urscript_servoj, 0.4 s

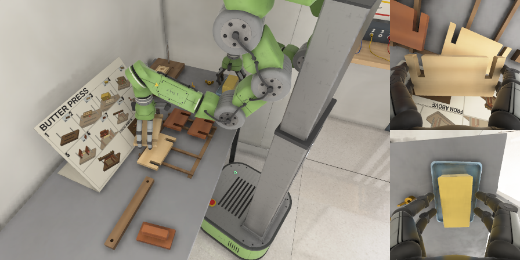R joints -4 -59 62 94 138 121 -51, 286 -183 38, -1 -1 -100, -97 -24 1, 78, tips 18 -47 146, 18 47 146, -18 47 146, -18 -47 147. L joints 22 -38 59 89 55 -142 -23, 349 306 81, 0 0 -100, -55 84 0, 126, tips 18 87 138, 18 -88 138, -18 -88 138, -18 87 137. Torso joints 752. Base. Camera -200 742 819, 41 -54 -74, -79 -61 0
servoj([-0.0741, -1.0304, 1.0836, 1.6484, 2.4115, 2.1149, -0.8905]) # right
rq_move(97) # right
set_thumb([0.018, -0.047, 0.146]) # right
set_index([0.018, 0.047, 0.146]) # right
set_middle([-0.018, 0.047, 0.146]) # right
set_ring([-0.018, -0.047, 0.147]) # right
servoj([0.3799, -0.6608, 1.0270, 1.5550, 0.9649, -2.4810, -0.4014]) # left
rq_move(0) # left
set_thumb([0.018, 0.087, 0.138]) # left
set_index([0.018, -0.088, 0.138]) # left
set_middle([-0.018, -0.088, 0.138]) # left
set_ring([-0.018, 0.087, 0.137]) # left
set_torso([0.752])
set_base([0.000, 0.000, 0.0000])

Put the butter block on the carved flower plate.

servoj([-0.0708, -1.0259, 1.0749, 1.6474, 2.4207, 2.1019, -0.8886]) # right
set_thumb([0.018, -0.048, 0.146]) # right
set_index([0.018, 0.048, 0.146]) # right
servoj([0.3798, -0.6614, 1.0280, 1.5551, 0.9654, -2.4818, -0.4008]) # left
set_thumb([0.018, 0.068, 0.146]) # left
set_index([0.018, -0.061, 0.147]) # left
set_middle([-0.018, -0.062, 0.148]) # left
set_ring([-0.018, 0.066, 0.146]) # left
